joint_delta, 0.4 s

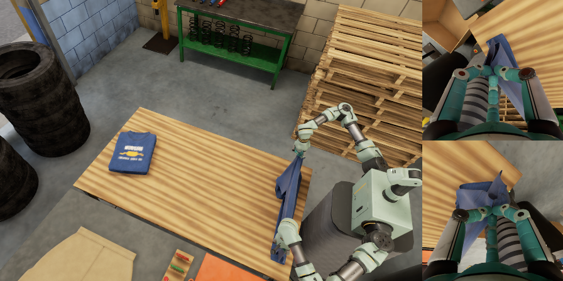R joints 110 56 -110 112 -108 109 18, 406 -301 240, -18 0 -98, -98 -1 18, 1, tips 0 -9 144, 7 3 144, -8 4 144. L joints 91 59 -83 113 -124 128 9, 403 312 238, -18 0 -98, 98 0 -18, 4, tips 0 11 143, 8 -5 142, -8 -3 142. Torso joints 407. Base. Camera 681 802 1604, 18 -58 -80, -94 -34 4

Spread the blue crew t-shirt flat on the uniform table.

R542524509547519548503534t500527480i467481467m533481467 L537520507543525550504523t500475482i469518471m529516473 B500500500
